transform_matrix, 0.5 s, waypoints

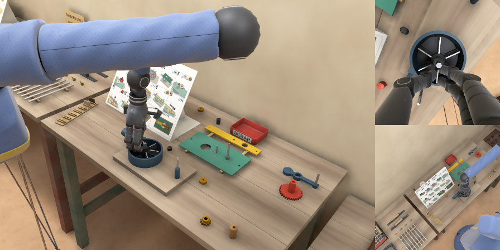R 517 -168 71, -7 0 -100, -81 -59 6, 0, tips 0 -11 177, 15 11 178, -15 9 178. Base. Camera -59 -1086 889, 55 62 -56, 76 -65 4
matrix: 0.584 -0.809 -0.069 0.517 -0.811 -0.586 0.000 -0.168 -0.040 0.056 -0.998 0.071; gripper: 0.000; thumb: 0.000 -0.011 0.177; index: 0.015 0.011 0.178; middle: -0.015 0.009 0.178
base: 0.000 0.000 0.000

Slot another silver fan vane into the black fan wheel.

matrix: 0.584 -0.809 -0.068 0.516 -0.810 -0.586 0.000 -0.167 -0.040 0.056 -0.998 0.071; gripper: 0.005; thumb: 0.000 -0.014 0.177; index: 0.015 0.012 0.178; middle: -0.015 0.013 0.179
